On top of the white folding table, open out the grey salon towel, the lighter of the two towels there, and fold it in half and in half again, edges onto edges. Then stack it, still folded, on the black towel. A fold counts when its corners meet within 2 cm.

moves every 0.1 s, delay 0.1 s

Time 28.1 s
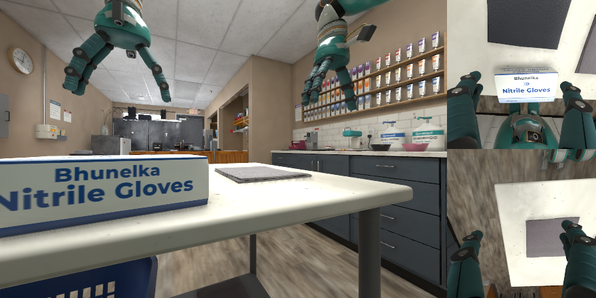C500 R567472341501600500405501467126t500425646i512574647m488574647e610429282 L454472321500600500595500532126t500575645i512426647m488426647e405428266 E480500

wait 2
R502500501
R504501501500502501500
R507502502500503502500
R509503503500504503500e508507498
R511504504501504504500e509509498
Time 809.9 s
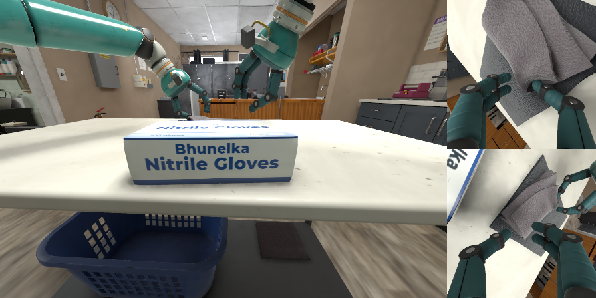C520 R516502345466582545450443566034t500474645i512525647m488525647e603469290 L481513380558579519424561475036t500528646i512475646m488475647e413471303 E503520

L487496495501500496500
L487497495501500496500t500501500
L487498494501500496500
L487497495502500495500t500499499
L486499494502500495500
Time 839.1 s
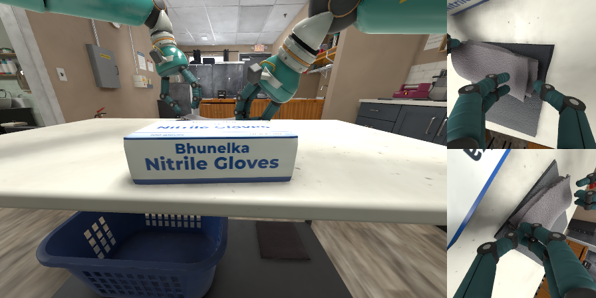C520 R514514343456576547448435556000t500497645i512506647m488499645e608476286 L475507365525597495405526518038t500528645i512473647m488473647e420460305 E503520

R498500501 L503512501502500505500
L501511500
R499500500 L500507500500500500500
hold
hold
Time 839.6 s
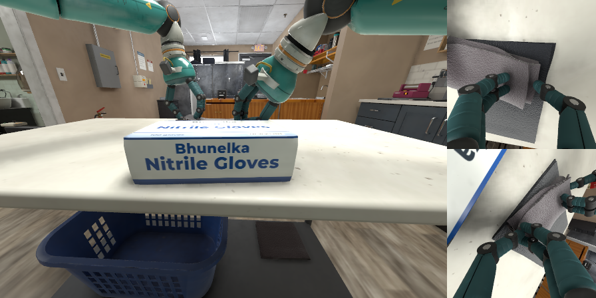C520 R514514343456577547448436556000t500497645i512506647m488499645e607476287 L476513366517599498403517518038t500528645i512473647m488473647e423461306 E503520

hold
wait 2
L500501500500500501500
L499503500
L499504500500500501500
L499504500500500501500
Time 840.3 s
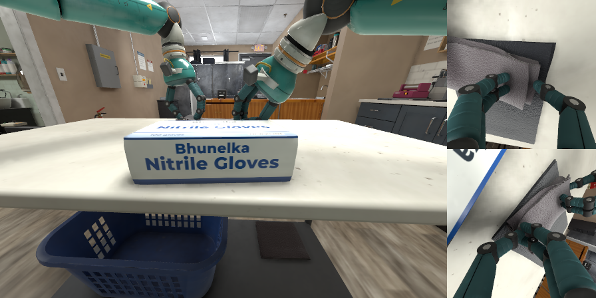C520 R514514343456577547448436556000t500497645i512506647m488499645e607476287 L476513366516599497403516518038t500528645i512473647m488473647e423461306 E503520

hold
L500501499
hold
hold
L499501501t500496500i500504500m500504500
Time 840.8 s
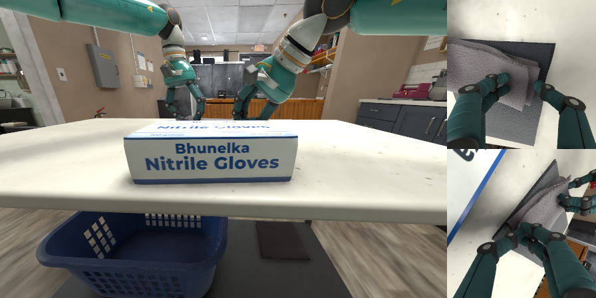C520 R514514343456577547448436556000t500497645i512506647m488499645e607476287 L476514365515599498403515518038t500528645i512473647m488473647e423462306 E503520

L497501502i500505500m500505500
L497501502499500499500t500496500i500505500m500505500
L497500502t500500501i500501500m500501500
L497500502t500495499i500504499m500504499
L497500502t500490497i500508498m500508498
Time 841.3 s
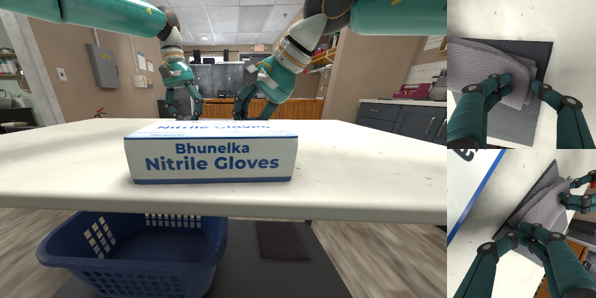C520 R514514343456577547448436556000t500497645i512506647m488499645e607476287 L474515366516599497403516518031t500525646i512477647m488477647e423462306 E503520

Lt500486495i500511497m500511497
L499501500m500509497
Lt500495499m500506499
Lt500500501i500501500m500501500
Lt500502502i500500501m500499501
Lt500503502i500499501m500499501
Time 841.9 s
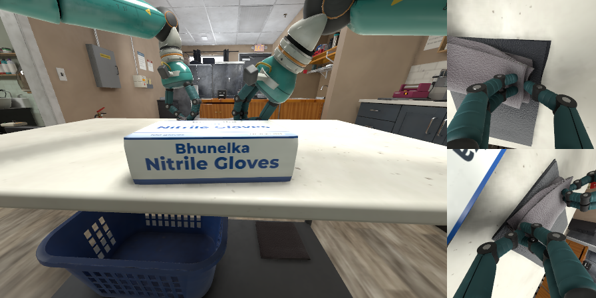C520 R514514343456577547448436556000t500497645i512506647m488499645e607476287 L474515367516599497403516518010t500513643i512486645m488487645e423462306 E503520

Lt500503502i500499501m500498501
hold
Li500499501m500499501
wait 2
L500496500t500501501
L500491500
L500489500
L500490500
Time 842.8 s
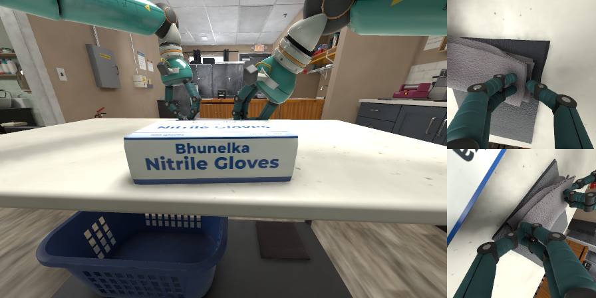C520 R514514343456577547448436556000t500497645i512506647m488499645e607476287 L474512367516599497403516518015t500517645i512485646m488485646e423461306 E503520

L500490500t500504500i500496501m500496501
L500490500t500505500i500495501m500495501
L500492500t500504500m500495500
hold
Li500499500
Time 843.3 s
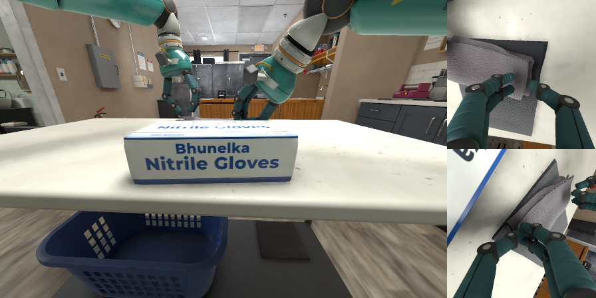C520 R514514343456577547448436556000t500497645i512506647m488499645e607476287 L473507367516599497403516518024t500521646i512480647m488480647e423459306 E503520

L500500500
R500501499499500499500
R500502498498500499500
R500503498498500498500
R501504498498500498500
R501503498498500498500
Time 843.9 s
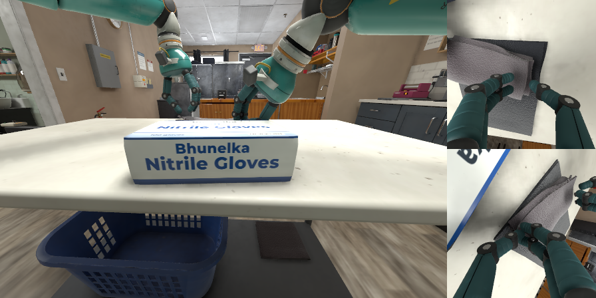C520 R514515343458578546447438557000t500497645i512506647m488499645e607476287 L473507367516599497403516518025t500521646i512480647m488479646e423459306 E503520

hold
hold
hold
R499499501
R499498502t500508496i500491496m500499499
R499497502t500496499i500502498m500509501
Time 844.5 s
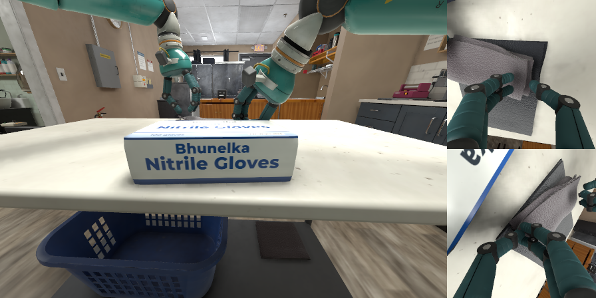C520 R514515342459580544446440558000t500497645i512506647m488499645e606475288 L473507367516599497403516518025t500521646i512480647m488479646e423459306 E503520

R498497502500500501500t500485501i500511500m500517502
R498498502t500483501i500513500m500518502
R498498502t500482502i500513500m500519502
Rt500491501i500507500m500510501
R499498501t500498500i500502500m500503500
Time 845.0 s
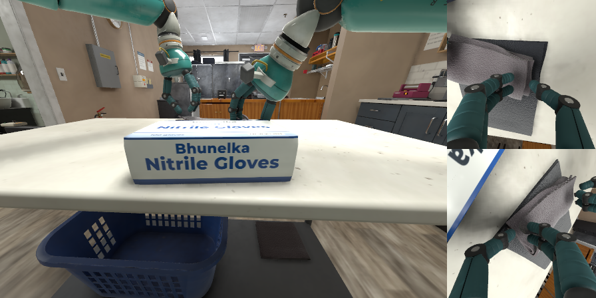C520 R513514343458579544446439558022t500479645i512519647m488519646e605475288 L473507367516599497403516518025t500521646i512480647m488479646e423459306 E503520

R499498502m500499500
R498497502t500502500
hold
hold
hold
R504500499
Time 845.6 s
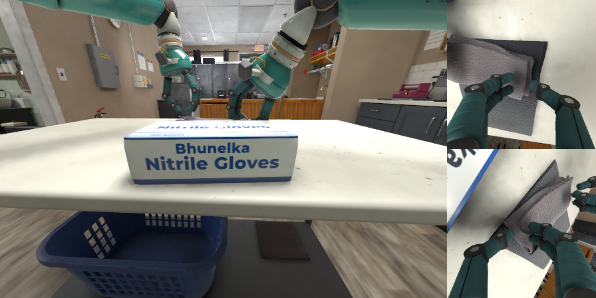C520 R512513344459579544446439558022t500480646i512519647m488519646e604475289 L473507367516599497403516518025t500521646i512480647m488479646e423459306 E503520

R507500498
R508500497
R508500497
R507499497
R507498498
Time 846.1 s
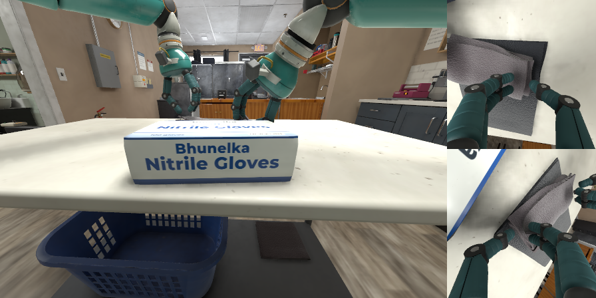C520 R515513343459579544446439558022t500480646i512519647m488519646e607474287 L473507367516599497403516518025t500521646i512480647m488479646e423459306 E503520

R508497499
R507496499
hold
R501499499
hold
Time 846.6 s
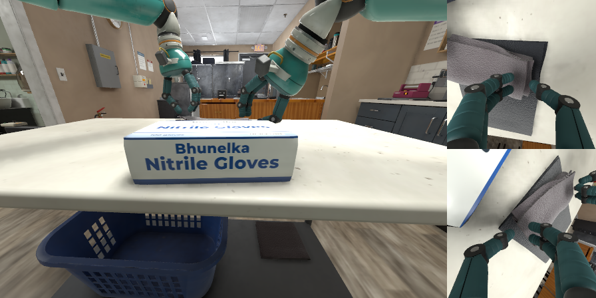C520 R519512342458579544446439558022t500480646i512519647m488519646e610473285 L473507367516599497403516518025t500521646i512480647m488479646e423459306 E503520

hold
L509491499500500496500
L517483499499500492500
L521479499498500491500
L520481499499500492500
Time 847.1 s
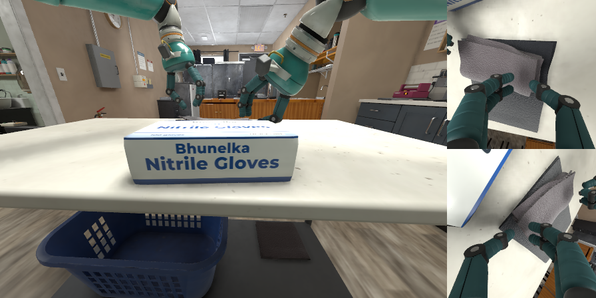C520 R516514341458579544446439558022t500480646i512519647m488519646e608475285 L476505365523597496404524517025t500521646i512480647m488479646e422460305 E503520

L512488499500500495500
hold
hold
hold
R499500499499496499500t500492500i500508500m500508500
R497499498498493498500t500491500i500509500m500509500
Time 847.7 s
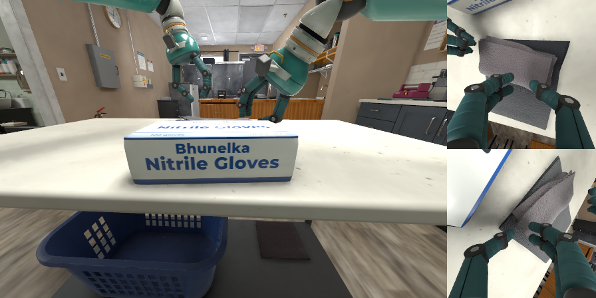C520 R519512342459579544446439558022t500480646i512519647m488519646e610473285 L483498366529596495406530517025t500521646i512480647m488479646e426457307 E503520

R495498498498492498500
R495498498498491497500
R496498497498491497500i500501500
R496498497499492498500
R495498497499492498500
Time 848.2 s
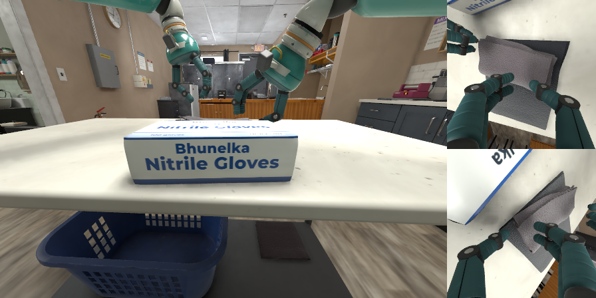C520 R517511341456583535435444551040t500471646i512528647m488528647e608471287 L483498366529596495406529517025t500521646i512480647m488479646e426457307 E503520

R495499498498492498500
R493501498498492498500
R490503498498494498500
R485507499499497499500
R482510500
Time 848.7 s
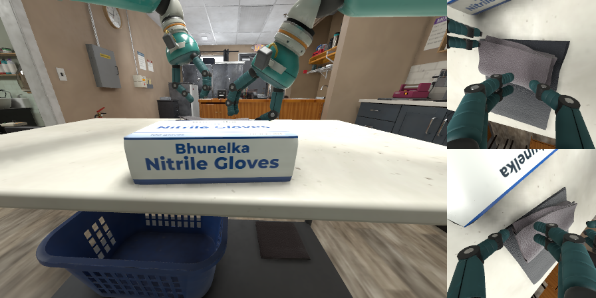C520 R513511339455585526426448543040t500471646i512528647m488528647e604471289 L483498366529596495406529517025t500521646i512480647m488479646e426457307 E503520

R480512502
R481511504
R488507503
hold
hold
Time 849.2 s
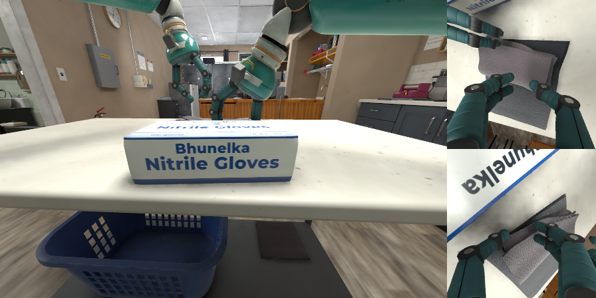C520 R504516340455585526426448543040t500471646i512528647m488528647e597474293 L483499366529596495406529517025t500521646i512480647m488479646e426457307 E503520

hold
hold
R501500502
R502500504
R503499505
R503499505
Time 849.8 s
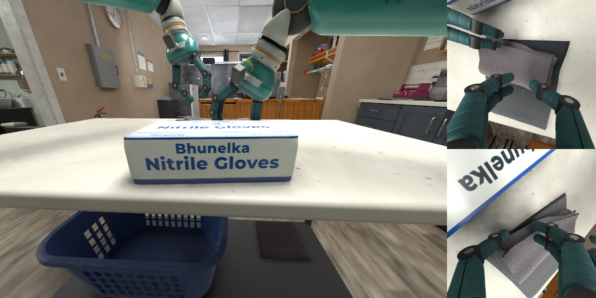C520 R504516341455585526426448543040t500471646i512528647m488528647e597474293 L483498366529596495406529517025t500521646i512480647m488479646e426457307 E503520

R503499505
R502498504
R502498504
R503498504
hold
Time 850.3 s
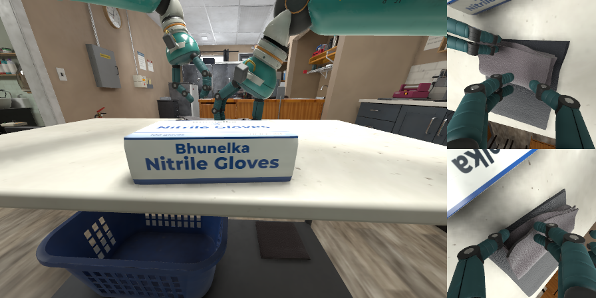C520 R506515343455585526426448543040t500471646i512528647m488528647e597474293 L483498366529596495406529517025t500521646i512480647m488479646e426457307 E503520

hold
hold
R499498495
R500496490
R502495490500501500500
